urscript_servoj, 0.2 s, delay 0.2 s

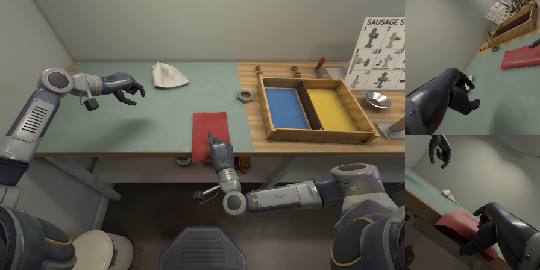R joints 43 49 -138 106 -56 -80 111, 442 -33 870, 74 16 -66, 64 13 75, 61, tips 15 -5 125, 15 98 126, 6 44 74, -10 40 66, -21 39 59. L joints 63 63 -70 83 96 -58 -43, 578 240 989, 25 -25 -94, -62 70 -35, 16, tips 15 -25 124, 15 -69 125, 6 -44 74, -10 -40 66, -22 -39 60. Torso joints 580. Base. Head 0 55. Camera 106 1 1430, 57 0 -82, 0 -100 0
servoj([0.7478, 0.8577, -2.4059, 1.8430, -0.9838, -1.4042, 1.9387]) # right
rq_move(94) # right
set_thumb([0.015, -0.005, 0.125]) # right
set_index([0.015, 0.098, 0.126]) # right
set_middle([0.006, 0.044, 0.074]) # right
set_ring([-0.010, 0.040, 0.066]) # right
set_little([-0.021, 0.039, 0.059]) # right
servoj([1.0915, 1.1074, -1.2166, 1.4413, 1.6753, -1.0129, -0.7548]) # left
rq_move(212) # left
set_thumb([0.015, -0.025, 0.124]) # left
set_index([0.015, -0.069, 0.125]) # left
set_middle([0.006, -0.044, 0.074]) # left
set_ring([-0.010, -0.040, 0.066]) # left
set_little([-0.022, -0.039, 0.060]) # left
set_torso([0.580])
set_base([0.000, 0.000, 0.0000])
set_head([0.0005, 0.9584])

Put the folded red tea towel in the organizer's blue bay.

servoj([0.7619, 0.8751, -2.4007, 1.9040, -0.9695, -1.4180, 1.8978]) # right
rq_move(117) # right
set_thumb([0.015, 0.001, 0.125]) # right
set_index([0.015, 0.092, 0.126]) # right
set_middle([0.006, 0.044, 0.075]) # right
set_ring([-0.010, 0.040, 0.067]) # right
set_little([-0.021, 0.039, 0.060]) # right
set_thumb([0.015, -0.024, 0.124]) # left
set_index([0.015, -0.068, 0.125]) # left
set_middle([0.006, -0.043, 0.075]) # left
set_ring([-0.010, -0.040, 0.067]) # left
set_little([-0.021, -0.039, 0.059]) # left
set_base([0.000, 0.000, 0.0002])
